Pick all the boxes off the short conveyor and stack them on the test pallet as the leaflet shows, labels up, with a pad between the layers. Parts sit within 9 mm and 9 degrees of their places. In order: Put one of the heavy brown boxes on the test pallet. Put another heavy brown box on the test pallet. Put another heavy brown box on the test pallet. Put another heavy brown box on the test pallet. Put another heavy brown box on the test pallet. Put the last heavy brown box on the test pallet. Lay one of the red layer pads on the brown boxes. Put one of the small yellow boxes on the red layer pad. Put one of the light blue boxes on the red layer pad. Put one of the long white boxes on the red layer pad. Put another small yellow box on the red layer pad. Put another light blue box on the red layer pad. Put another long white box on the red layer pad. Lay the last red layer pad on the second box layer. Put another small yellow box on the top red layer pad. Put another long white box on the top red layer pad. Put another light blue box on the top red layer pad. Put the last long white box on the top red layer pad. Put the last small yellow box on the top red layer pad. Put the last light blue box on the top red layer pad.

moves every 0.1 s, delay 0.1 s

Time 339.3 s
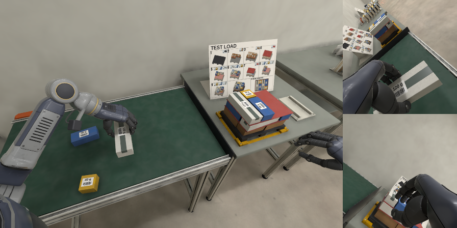C547 R601607312464570561464429560021t515528624i521565626m504564625r487565622l473567610e581627224 L459616337499600499404499473049t515485625i521421626m505420626r487420622l473423609e396601278

L550490511501499500500
L550490512501498499500
L548490513
L547491513e523486532
L546492513501499500500
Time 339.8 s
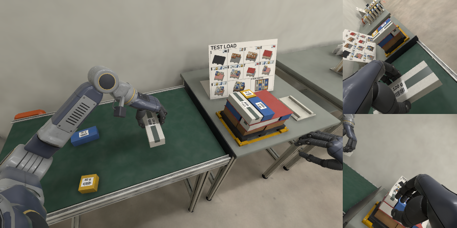C547 R601607312463570561464429560021t515528624i521565626m504564625r487565622l473567610e581627224 L486612345499600499404499471049t515485625i521421626m505420626r487420622l473423609e407594296

L546492512
L548491512501499499500
L546492511500499499500
L541493509e530485520
L534494507501499500500
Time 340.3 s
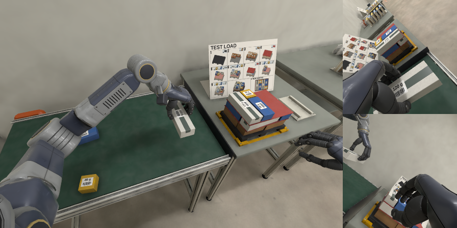C547 R600607312463570561464429560021t515528624i521565626m504564625r487565622l473567610e581627224 L509608351499600499405499469049t515485625i521421626m505420626r487420622l473423609e421588308

L527495506
L518496504
L510497503
L504498502
L501498500t501490499m499503499
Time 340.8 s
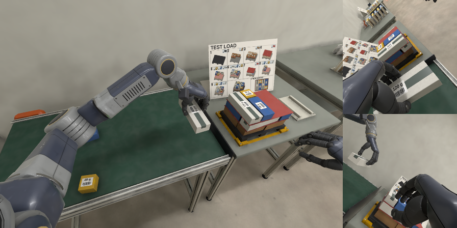C547 R600607312463570561464429560021t515528624i521565626m504564625r487565622l473567610e581627223 L521606354499600500405499469049t515485625i521421626m505420626r487420622l473423609e432583314

hold
hold
hold
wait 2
L497499499
hold
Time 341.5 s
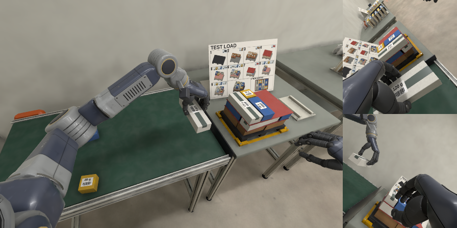C547 R600607312463570561464429560021t515528624i521565626m504564625r487565622l473567610e581627223 L521606354499600500405499469049t516485625i521421626m504421625r487421621l473423609e432583314

hold
hold
B501498500
B504492500
L500500499500499500500 B508483500
B513474500
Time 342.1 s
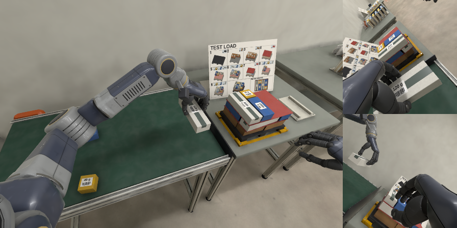C546 R601607312464570561464429560021t515528624i521565626m504564625r487565622l473567610e584627224 L521606354500600500405500468049t516485625i521421626m504421625r487421621l473423609e435583314

B517466500
B520459500
L501499499 B523452500
Lt500489498m501504498 B526447500
B528444500
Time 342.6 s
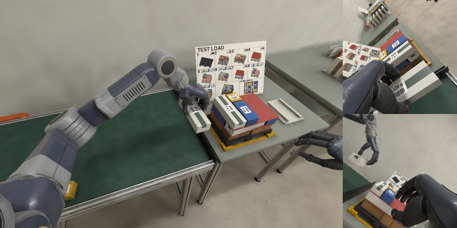C547 R601607312464570561464429560021t515528624i521565626m504564625r487565622l473567610e585627225 L521606354500600500405499468049t516485625i521421626m504421625r487421621l473423609e436583315

B529441500
Lt500487498i499507499m500504499 B530439500
Lt500485498m500505499 B530439500
B529440500
B528443500
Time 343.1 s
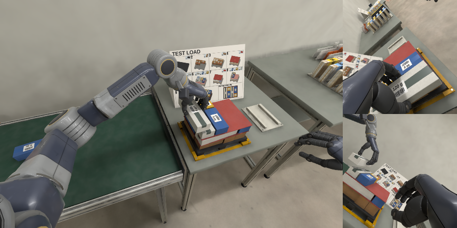C547 R600607312463570561464429561021t515528624i521565626m504564625r487565622l473567610e584627224 L520606354499600500405499468049t516485624i521421625m504421624r487421621l473423609e435583314

Li500508499 B526447500
B524452500
B521458500
B517466500
Lt499487498i500507499 B513474500
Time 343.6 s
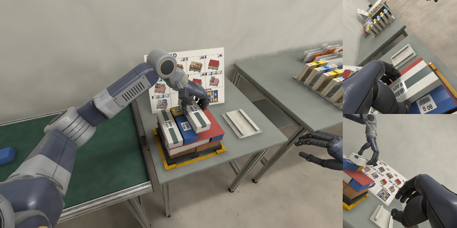C547 R600607312463570561464429560021t515528624i521565626m504564625r487565622l473567610e580627223 L520606354499600500405499468049t516484624i521421625m504421624r487421621l473423609e431583313

B509482500
B504491500
hold
hold
hold
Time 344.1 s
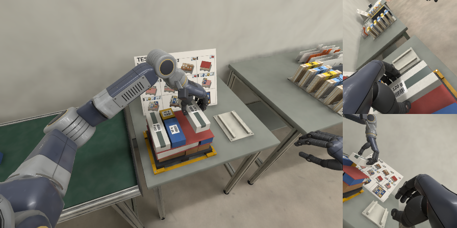C547 R600607312463570561464429560021t515528624i521565626m504564625r487565622l473567610e580627223 L520606353499600500405499468049t515485624i521421625m504421624r487421621l473423609e431583313

hold
hold
hold
hold
hold
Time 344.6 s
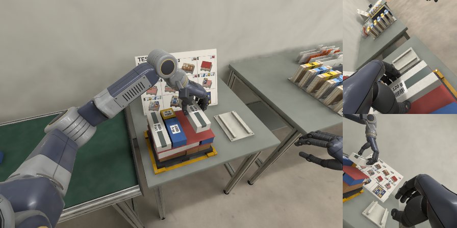C547 R600607312463570561464429560021t515528624i521565626m504564625r487565622l473567610e581627223 L521606354499600500405499468049t515485624i521421625m504421624r487421621l473423609e432583313

hold
hold
L499502499
L499506500
L498511500
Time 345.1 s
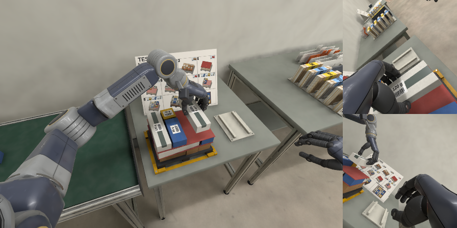C547 R600607312463570561464429560021t515528624i521565626m504564625r487565622l473567610e581627224 L520607354499600500405499468049t515485624i521421625m504421624r487421621l473423609e432584313

L498516500
L498516500
L498513500
L498508499
L499505499t501486498
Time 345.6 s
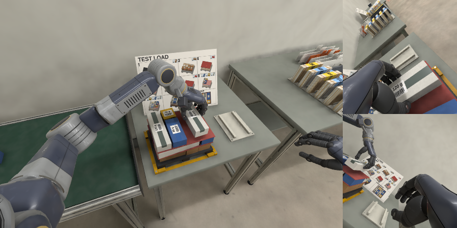C547 R600607312463570561464429560021t515528624i521565626m504564625r487565622l473567610e581627223 L520614354499600500405499468049t515485624i521421625m504421624r487421621l473423609e431588312

hold
L499500499
hold
hold
L499502498500501499500
L498506498500503499500
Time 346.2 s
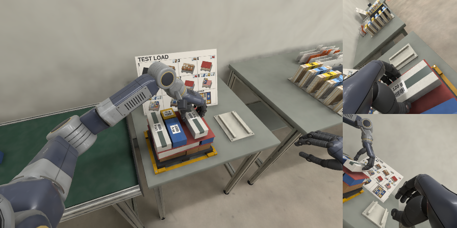C547 R600607312463570561464429560021t515528624i521565626m504564625r487565622l473567610e581627224 L520616354499600500405499468049t515485624i521421625m504421624r487421621l473423609e431589311

L498507498
L499507498500501500500
L499505498
L499503499
hold
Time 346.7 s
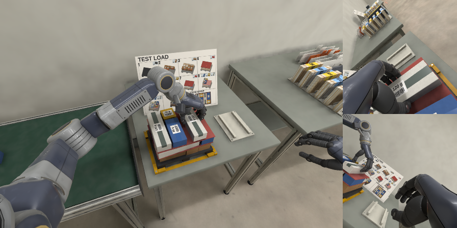C547 R600607312463570561464429560021t515528624i521565626m504564625r487565622l473567610e581627223 L520620354500600500404500471049t515485624i521421625m504421624r487421621l473423609e431591310

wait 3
Lt500489499i500505500m500503500
Lt500496500i500502500m500501500r500501500
Lt500501500i500499500m500499500r500499500l500499500
Lt500502500i500498500m500498500r500498500l500497500
Lt500503500i500497500m500497500r500496500l500496500
hold
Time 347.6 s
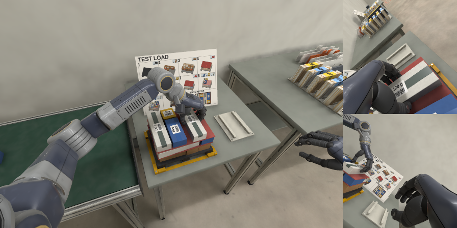C547 R600607312463570561464429560021t515528624i521565626m504564625r487565622l473567610e581627224 L520620354500600500404500471053t515487624i521419625m504419625r487419621l473421609e431591310

L499500499i500499500m500499500
Lt500502500l500496500
Lt500501500l500496500
Ll500496500
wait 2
L500498499499501504500
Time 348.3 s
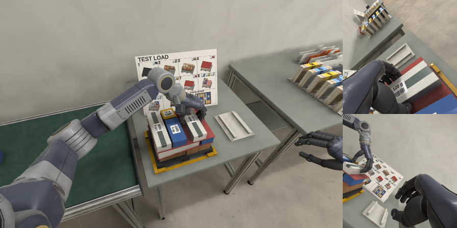C547 R600607312463570561464429560021t515528624i521565626m504564625r487565622l473567610e581627224 L520620354500600500404500471057t515489624i521417625m504417625r487417621l473414609e431591310

L500497499497501508500
L501497499497500511500
L501497499497500512500
L501496500496500513500e520476512
L501496500496500513500
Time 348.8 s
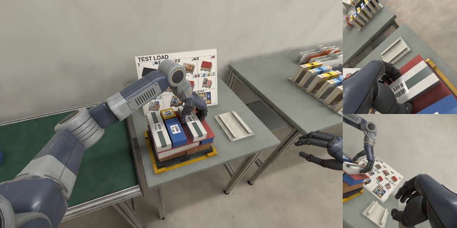C547 R600607312463570561464429560021t515528624i521565626m504564625r487565622l473567610e581627224 L520619354483598495406482472057t515489624i521417625m504417625r487417621l473414609e437585314

L501497500497500511500
L500498499497500509500
L495498497
L491498496500500502500
L490499496
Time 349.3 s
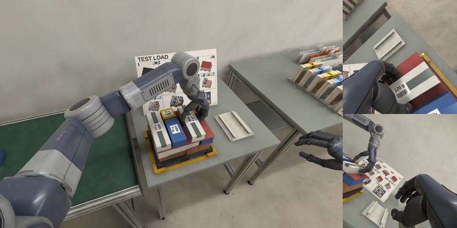C547 R600607312463570561464429560021t515528624i521565626m504564625r487565622l473567610e581627223 L519618353467594490410466473057t515489624i521417625m504417625r487417621l473414609e445576317

L491500496
L492500497
L494500498
L496500498m500500501
hold
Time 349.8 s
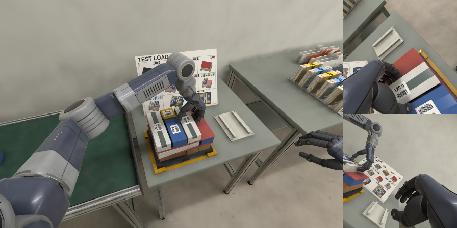C547 R600607312463570561464429560021t515528624i521565626m504564625r487565622l473567610e581627224 L515618352467594490410465473057t515489624i521417625m504417625r487417621l473414609e442577317

hold
hold
L500495500t500509500i500491500m500491500r500491500l500493499
L502490500i500488500m500488500l500492498
L501481500i500491500m500491500r500492500
L497474498500499499500t500503500i500498500m500498500l500498499
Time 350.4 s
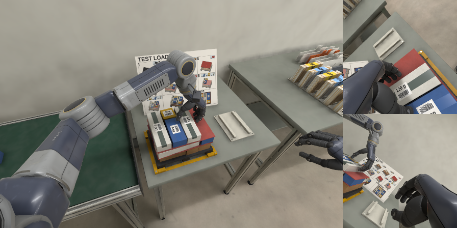C547 R600607312463570561464429560021t515528624i521565626m504564625r487565622l473567610e581627223 L516614352467594490410465473076t515497625i521406626m504406626r487408622l473409608e443575317

L484473493501496499500r500499500e484490500
L469477488501492498500
L455488484502489497500i500501500
L448498482502487497500
L446502482502486497500e448517477
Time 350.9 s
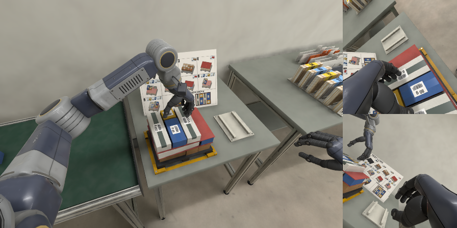C547 R600608312463570561464429560021t515528624i521565626m504564625r487565622l473567610e581627224 L499606346473595488414470458076t515499625i521408626m504407626r487407622l473409608e424578313

L446502482502486497500m500500499
L447502481502486497500
L449502481503486497500
L450504481503485498500e463517460
L451504481503485498500
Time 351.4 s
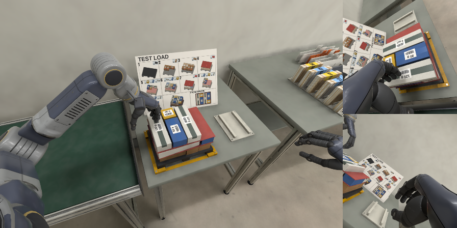C547 R601607312463570561464429560021t515528624i521565626m504564625r487565622l473567610e582627224 L474606338482598488426478437076t515499625i521408626m504407625r487407622l473409608e404586299

L451503482503486498500
L451501482503486498500
L450500481503486499500e480514451
L450500481503487499500
L451502481503487499500
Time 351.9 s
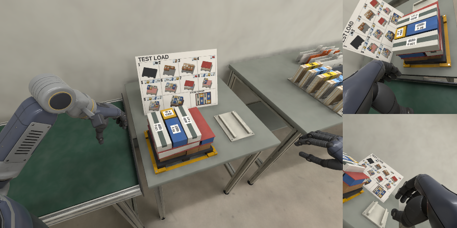C547 R601607312463570561464429560021t515528624i521565626m504564625r487565622l473567610e582627224 L444608327489599490447486417076t515499625i521408626m504407625r487407622l473409608e388597267

L451504481503488499500e496514448
L451505480503489500500
L452505477502490501500
L452506476502491501500
L452507475502491501500
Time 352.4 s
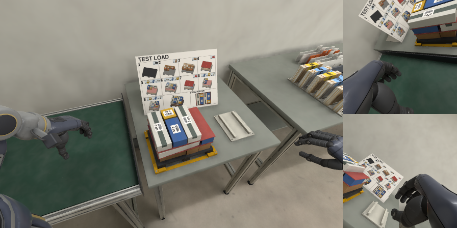C547 R601607312463570561464429560021t515528624i521565626m504564625r487565622l473567610e582627224 L420610317492599494464491407076t515499625i521408626m504407625r487407622l473409608e389604245

L452506475501492501500e524521472
L452506476501493501500e533530493
L453508476501492501500e535531505
L455509475501492501500e528524508
L455508475501492501500e519515507
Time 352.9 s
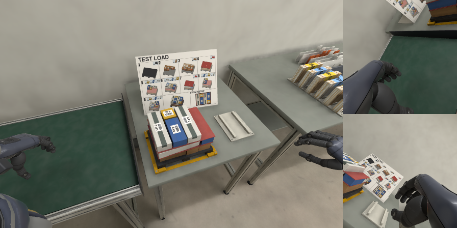C547 R601607313463570561464429561021t515528624i521565626m504564625r487565622l473567610e582627224 L394615305492600496478494403076t515499625i521408626m504407625r487407622l473409608e404617233

L454507475501493501500e512509508
L453508476501493501500e507505510
L452509477500492502500e503503512
L452508476500492502500e499500514
L453507476501492501500e495498514
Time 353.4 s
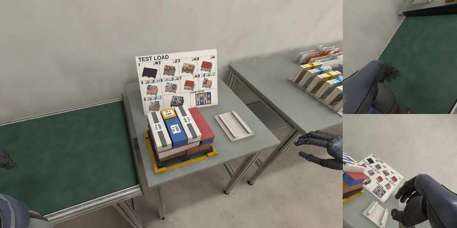C547 R601607313463570561464429560021t515528624i521565626m504564625r487565622l473567610e582627224 L366620290491600497494496400076t515499625i521408626m504407625r487407622l473409608e410622240

L453507476501493501500e492496513
L453508476501493502500
L453506475501492502500e486491505
L454506475501492502500
L459515479501493502500e490493506
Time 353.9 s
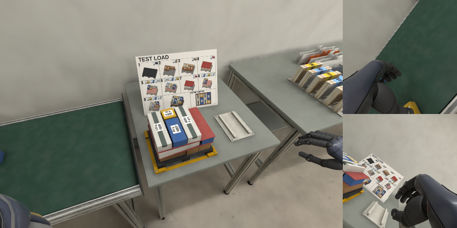C546 R601607313463570561464429560021t515528624i521565626m504564625r487565622l473567610e582627224 L343624278490599498507499400076t515499625i521408626m504407625r487407622l473409608e405619243

L465526483501494502500e496497510
L479535491
L492538496500498501500e511508506
L498535499500499501500e513509511
L500529500
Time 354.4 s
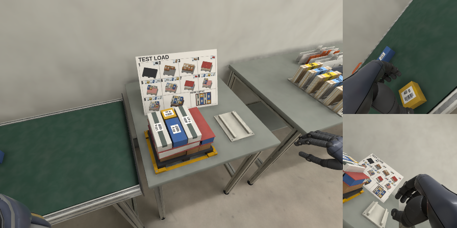C546 R601607313463570561464429560021t515528624i521565626m504564625r487565622l473567610e582627224 L331640272489599498515500401076t515499625i521408626m504407625r487407622l473409608e405619246

L500523500
L500518499
L501511499
L501506500
L501503500
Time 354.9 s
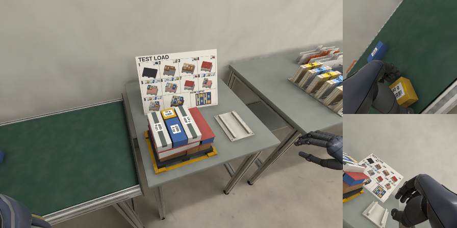C546 R601607313463570561464429560021t515528624i521565626m504564625r487565622l473567610e582627224 L331650272488599498514500401076t515499625i521408626m504407625r487407622l473409608e408621248

hold
hold
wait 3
L502499500
hold
L501499499
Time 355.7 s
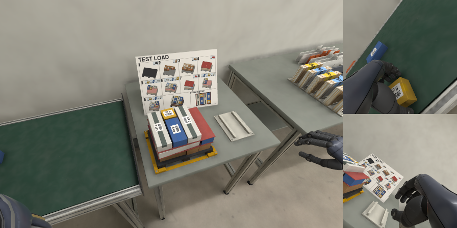C546 R601607313463570561464429560021t515528624i521565626m504564625r487565622l473567610e582627224 L331651273488599498514500401076t515499625i521408626m504407625r487407622l473409608e409622248

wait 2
Lt500497500i500503500m500505500r500504500l499505501
Lt500489500i500511500m500512500r500512500l499512501
Li500511500m500512500r500512500
Lt500490500i500511500m500510500r500510500l500505499
Lt500497500i500505500
